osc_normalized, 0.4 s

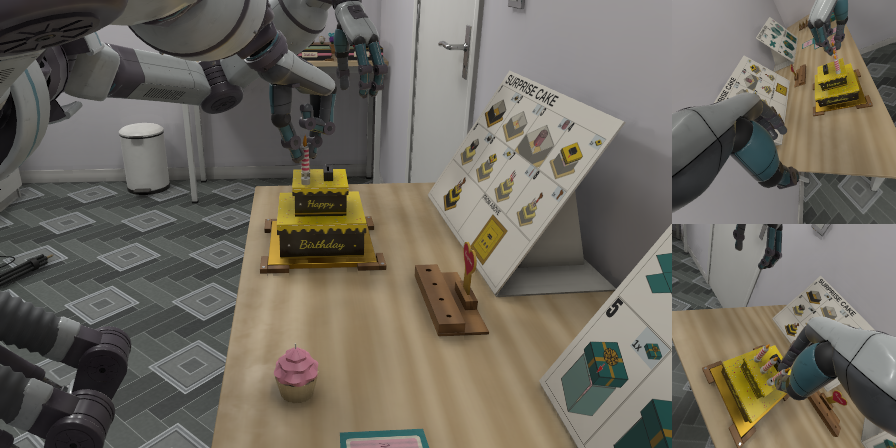R 576 -94 966, 4 0 -100, 88 47 3, 0, tips 22 43 152, 26 69 155, 9 55 79. L 716 240 1004, 0 0 -100, -37 93 0, 68, tips 22 -14 153, 30 -102 155, 6 -102 154. Base. Camera 487 -1012 1239, 14 91 -40, 99 -15 0

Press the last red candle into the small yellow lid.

[0.001, 0.002, -0.020, 0.000, 0.000, 0.000, 1.00, 0.000, 0.000, 0.000, 0.000, 0.000, 0.000, 0.000, 0.000, 0.000, 0.000, 0.000, 0.000, 0.000, 0.000, 0.000, -0.15, 0.000, 0.000, 0.000, 0.000, 0.000, 0.000, 0.000, 0.000, 0.000, 0.000, 0.000, 0.000]
